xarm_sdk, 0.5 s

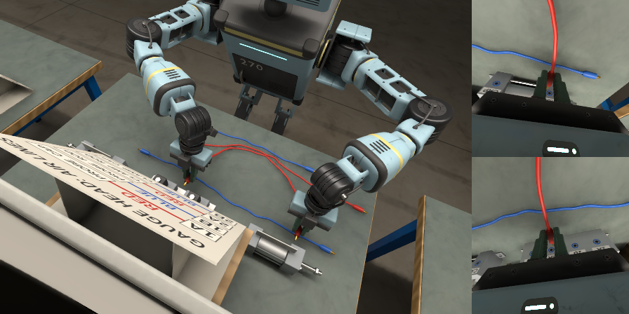R 604 -33 50, 21 0 -98, 1 100 1, 14. L 606 326 50, 21 -1 -98, 1 100 -1, 14. Base. Camera 920 220 739, -54 -19 -82, -43 90 8
right.set_servo_cartesian([603.7, -33.0, 49.9, 179.7, 12.4, 179.6])
right.set_gripper_position(105)
left.set_servo_cartesian([606.1, 325.6, 49.6, -179.5, 11.9, 179.7])
left.set_gripper_position(105)
base.move(0.0, 0.0, 0.0)

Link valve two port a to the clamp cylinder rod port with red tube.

right.set_servo_cartesian([619.8, -43.3, 45.3, 180.4, 12.5, 179.7])
right.set_gripper_position(0)
left.set_servo_cartesian([623.5, 334.7, 45.0, -179.6, 12.0, 179.7])
left.set_gripper_position(3)
base.move(0.0, 0.1, 0.0)
